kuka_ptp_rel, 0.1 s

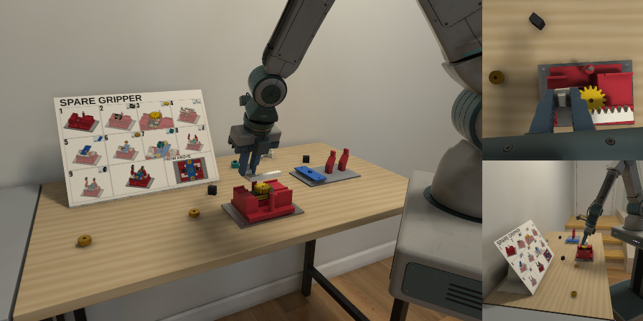R joints -14 28 -9 125 -35 14 74, 523 8 117, 29 -17 -94, -55 -83 -1, 17. Torso joints 552. Base. Camera 172 670 415, 46 -82 -34, -87 -49 1

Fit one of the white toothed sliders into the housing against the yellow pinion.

PTP_REL {A1 -1.31, A2 0.52, A3 -0.85, A4 0.25, A5 -0.28, A6 -0.65, A7 1.09}
GRIP(0.0)
